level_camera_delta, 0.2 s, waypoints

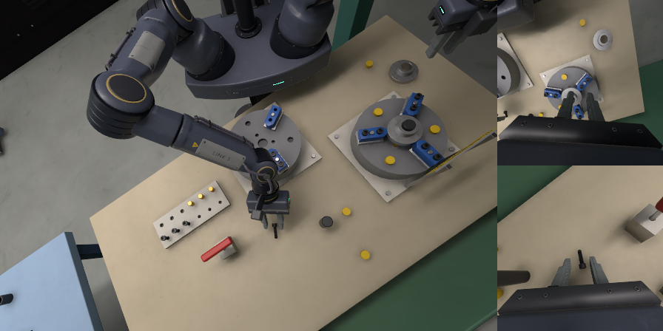R -62 713 35, 4 82 -58, -99 9 6, 36. L 327 471 383, -1 100 0, 99 1 13, 24. Base. Camera 763, -18 94 29, 98 19 0

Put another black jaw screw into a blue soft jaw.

R500500502490485510500 L500500500 B500500500
